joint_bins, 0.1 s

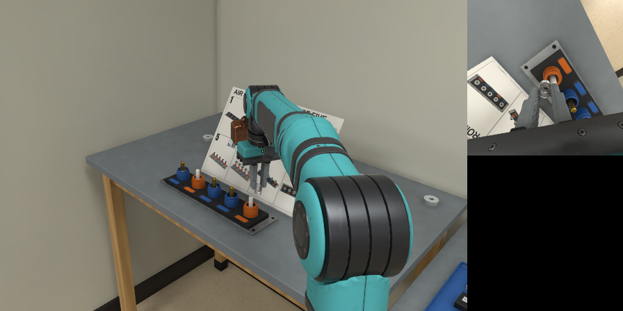R joints -74 6 91 0 80 -16, 243 646 120, 0 3 -100, -100 0 0, 18. Base. Camera -196 -215 664, 35 83 -43, 92 -39 1

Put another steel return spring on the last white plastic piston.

127 128 128 128 128 128 24 128 128 128
